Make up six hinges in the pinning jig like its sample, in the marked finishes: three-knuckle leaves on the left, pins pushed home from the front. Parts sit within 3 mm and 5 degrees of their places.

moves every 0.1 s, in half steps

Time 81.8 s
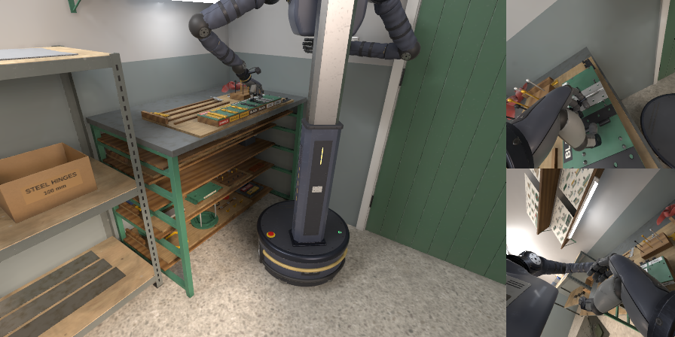C528 R576520638439491421421501561045t515517624i521577625m504577625r488578622l473580609e688526614 L510595644513599495443503418020t517477607i517429608m506456570r490460560l479461555e449503576

L518464519499518502500t500500499m500500505
L536464537497532503500l500500503
L558466559497548503500m500500502r500500502e513542567
L576470574497562503500i500501500m500500501r500500502l500500502e538576581
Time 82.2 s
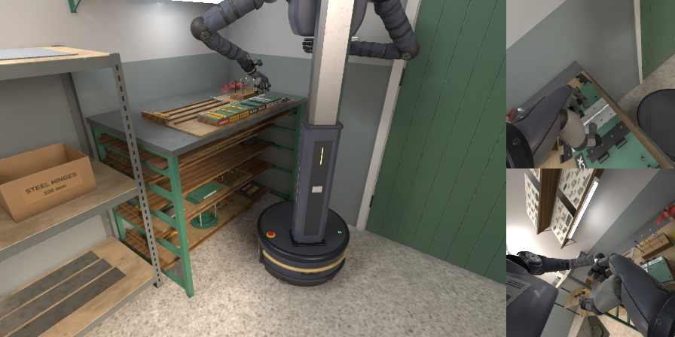C528 R576520638439491421421501561045t515517624i521577625m504577625r488578622l473580609e688526614 L520588653508599490421500438020t517477606i517428607m506456573r490460564l479461558e448506587

L585476582499568502500r500500502
L587484586502570501500
L585496588503572500500
L581506587503572500500
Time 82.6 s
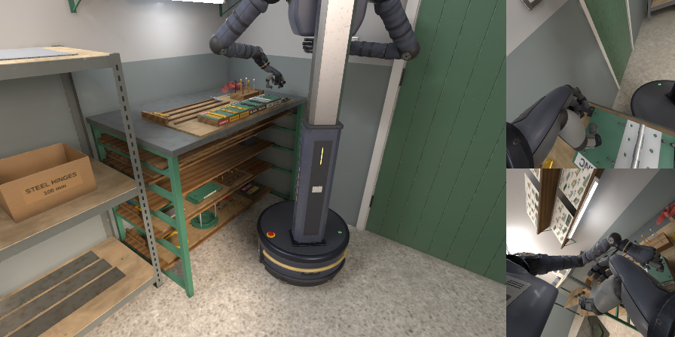C528 R576520638439491421421501561045t515517624i521577625m504577625r488578622l473580609e688526614 L538586672501599488401500488019t517477606i517429607m506456574r490460566l479461559e463523613

L576516580503570500500
L571526573504570498500
L561532561504566498500
L549536551504558498500
